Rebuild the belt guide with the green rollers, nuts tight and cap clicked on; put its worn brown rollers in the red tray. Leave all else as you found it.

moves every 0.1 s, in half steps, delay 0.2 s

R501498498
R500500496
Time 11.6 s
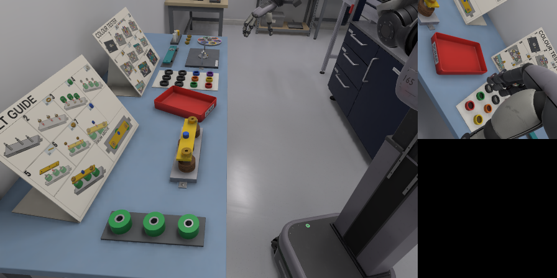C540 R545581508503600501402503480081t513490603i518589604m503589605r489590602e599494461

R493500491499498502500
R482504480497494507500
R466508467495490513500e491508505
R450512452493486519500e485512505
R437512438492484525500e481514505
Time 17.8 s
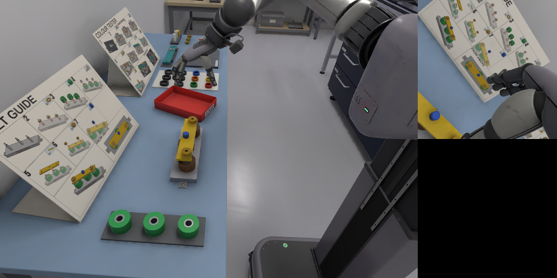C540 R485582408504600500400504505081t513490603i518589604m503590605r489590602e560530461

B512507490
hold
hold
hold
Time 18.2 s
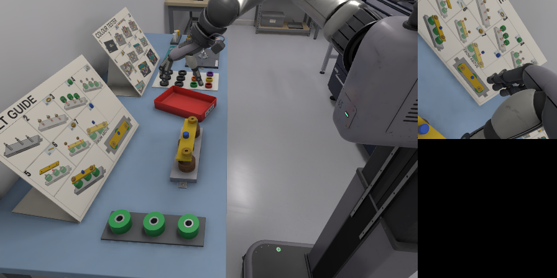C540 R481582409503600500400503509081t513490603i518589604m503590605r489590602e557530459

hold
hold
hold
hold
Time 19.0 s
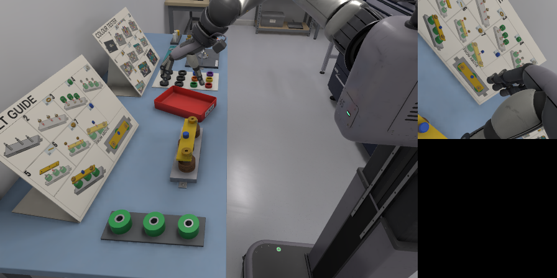C540 R481582409503600500400503509081t513490603i518589604m503590605r489590602e557530459

R500550498e500550500
R500560498e500556500
R500562498e500558500
R502558496e500556500
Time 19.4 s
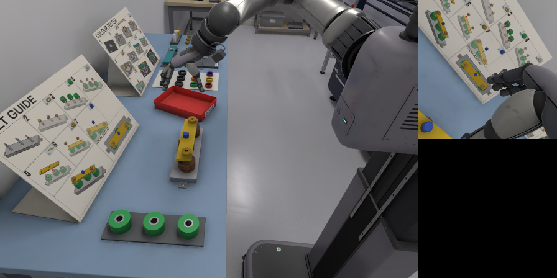C540 R481590409503600500400503509081t513490603i518589604m503590605r489590602e557537459

R502552496e500554500
R500550498e500552500
R500546498e502552500
R500534498e502546500
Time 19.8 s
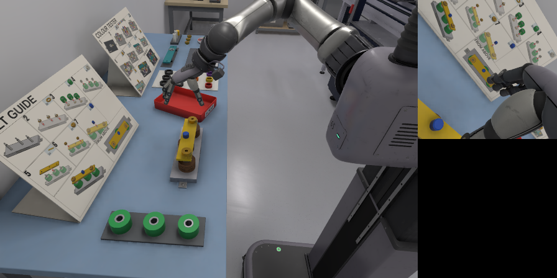C540 R481600409503600500400503509081t513490603i518589604m503590605r489590602e557546459

hold
hold
hold
hold
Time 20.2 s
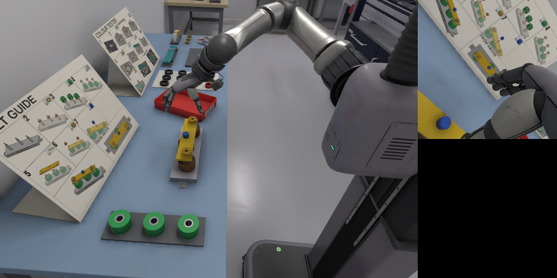C540 R481605409503600500400503509081t513490603i518589604m503590605r489590602e557552459

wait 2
Rr500497501
Ri501500500m501500500r500480500
Ri502500500r501451484
Rm502500500r502449462
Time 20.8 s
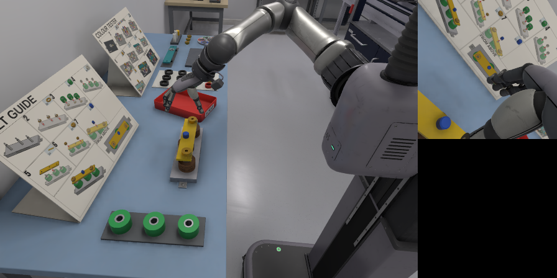C540 R481605409503600500400503509081t513490603i518589604m503590605r490588603e557552459

Rr502467457
Rr501490472
Rr501498489
Rr500500495
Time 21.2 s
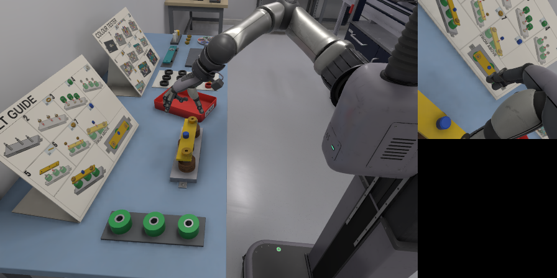C540 R481605409503600500400503509081t513490603i520589604m505590605r491534564e557552459

R500506500t500505501i500491501m500494500r500501496
R502528504t500512501i500485501m500488500r500501497
R501550506i500486500m500488500
R503566508t500512500i500489500m500488500
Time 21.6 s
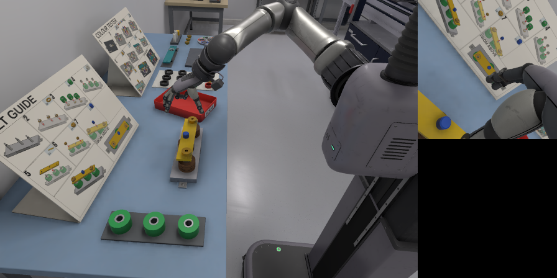C540 R481605409503600500400503509080t513492604i520584605m505586605r491534556e557553459

R503572508502500500500t500512500i500489500m500488500
R504580504t500513500i500494500m500488500
R504580500t500506500i500495500m500495500
R502564498t500504500m500496500
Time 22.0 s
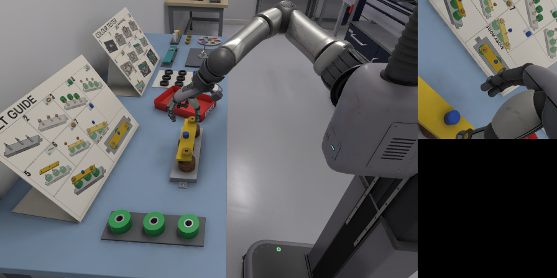C540 R481617411504600500400503509049t513507604i520568605m505571605r492534556e556556460

R500542498t500508500i500492500m500492500
R500522500t500511500i500488500m500488500
R500510498t500511500i500488500m500488500
Rt500511500i500489500m500489500
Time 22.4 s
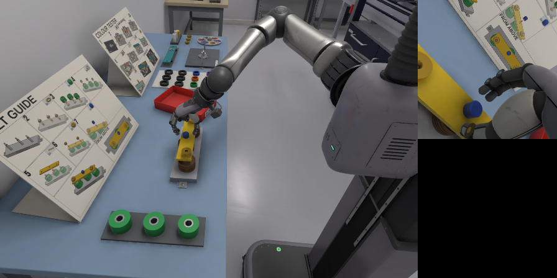C540 R482627411504600501400504509033t513516605i520562605m505562605r492534556e554559459

Rt500509500i500494500m500494500
Rt500499500i500498500
R500498498t501508497i499495498m500496498r500500499
R500494500t502516493i498491496m499492495r500500497
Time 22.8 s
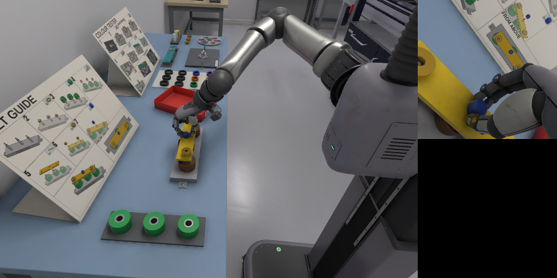C540 R481628411503600501400503509015t513524605i520552606m505552606r492534556e554559459

R502488500t502522491i498489495m499490494
R502478500m499491496
R499470494i498487496m500490496r500500498
R488474479500498500500t502519493m500491497r500500498
R474482457500496500500t501513496i499490497m500494498r500500498e464488476
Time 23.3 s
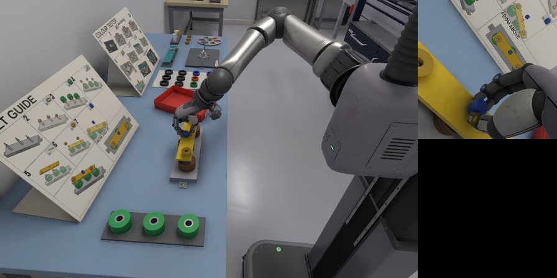C540 R481626411503600501400503509011t513527604i520552605m505550604r492534553e554558460

R458496434500492500500r500500498e438492458
R450510415500490500500r500500498
R443522402500490500500r500500498
R442528394500490502500t502515495r500501498
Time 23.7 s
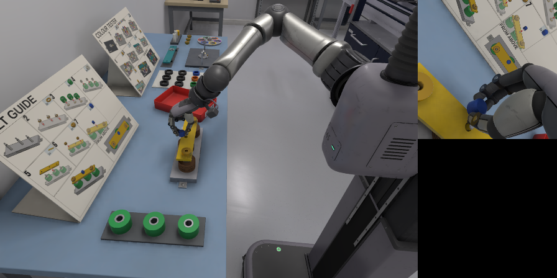C540 R476624403503600501400503506012t512526604i520551606m505550605r492534550e545556453

R440534394500488502500t502517494i498490496m500493496
R439542398500488502500t503520493i498488496m500491496r500501499e426528413
R439552404500488500500t503521492i497488495r500501499e434542413
R444560412500490500500e442546412
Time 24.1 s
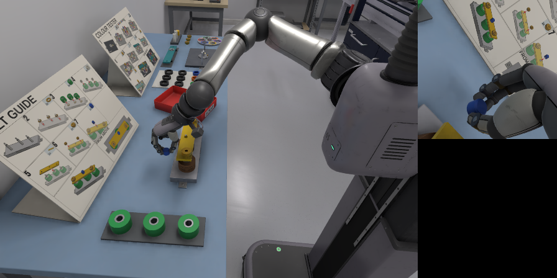C540 R466629385503600501400503499011t512526604i520551605m505549605r492535548e530558438

R453560425500492502500e455548423
R465558442500494502500i498487495e468542437
R477550464500496502500
R488542481
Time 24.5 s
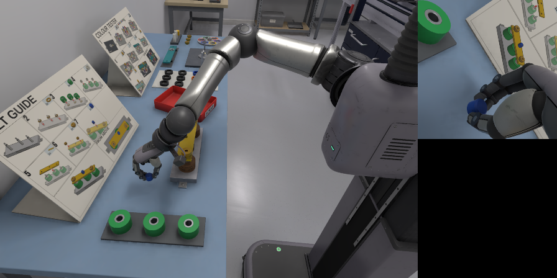C540 R456639370504600501400504494011t513526604i519551605m505549605r492536547e521566424

R495530491t502520492
R498520496t501514496i499490497m500495498r500501499
hold
hold
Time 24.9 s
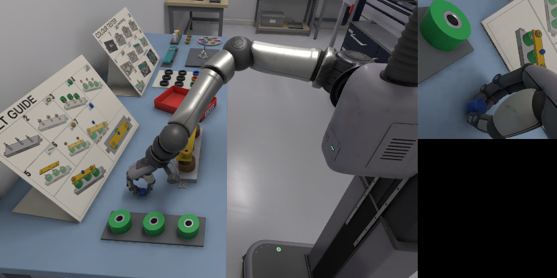C540 R453647367503600501400504492011t513526604i520551605m505549605r492536547e520570420

Rt502515495
Ri498491497
Rt502516495
Rt501511497i499494498m500496498
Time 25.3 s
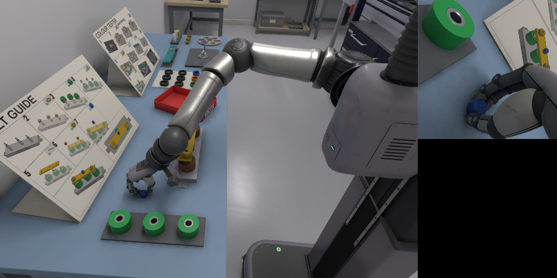C540 R453647367503600501400503492012t513526604i520550605m506549605r492537546e520570420

Rt500502500i500498500m500499500
Rt500499500i500501500m500501500
Rt500498500i500502500m500503500
R502492500t500497500i500504500m500504500
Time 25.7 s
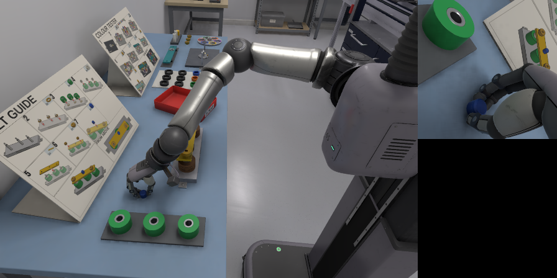C540 R453647367503600501400503492014t513524605i521551606m506550605r492537546e520570420

R504472504t500495500i500507500m500507500r500500501
R507450513500506500500t500490500i500513500m500512500r500499504
R517434534500516500500t500493500i499510500
R529428557500528500500t500499500i499503500m500504500r500499504
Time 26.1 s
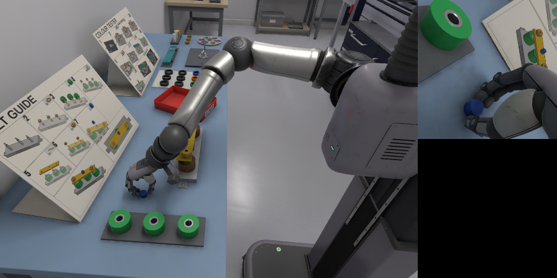C540 R454644368503600501400503493026t513519605i521559606m506558605r492536548e520567421

R541428580500538500500t500496500i500503499m500505500r500499504e536454566
R549434593500544500500r500499504e545460575
R554440604500548500500i500503500r500499504e551464575
R558448608500548500500e555472574
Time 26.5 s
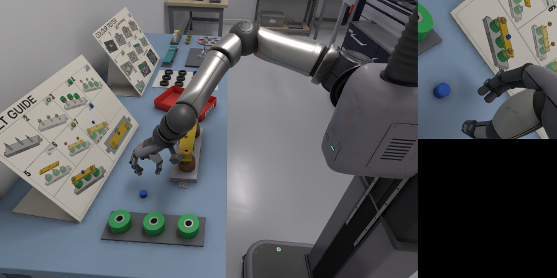C540 R460632380503600500401503513039t513514605i520565605m506565605r492535553e526559432

R560454608502548500500r500499501e560474570
R562462610502548498500e564482568
R562468612502548498500e568490567
R561476614500548498500
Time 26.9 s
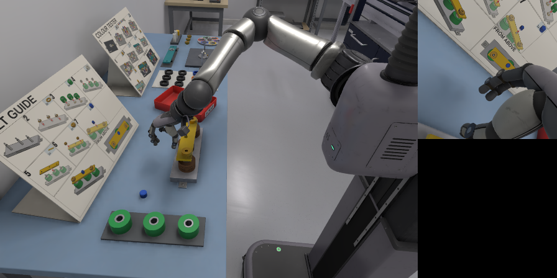C540 R471623400502600499409502541042t512512605i520566606m506567605r492534555e536555445

R561484614500548498500
R560492610500546498500
R555506600502544498500
R543520580502536500500
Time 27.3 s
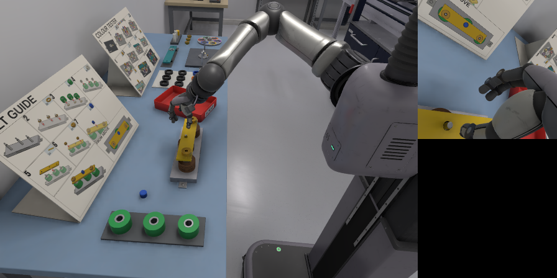C540 R483620420503600498424503565042t513512605i520566606m506567605r492534555e549555456

R525534549502524500500
R510538521
R502534504
R500524500
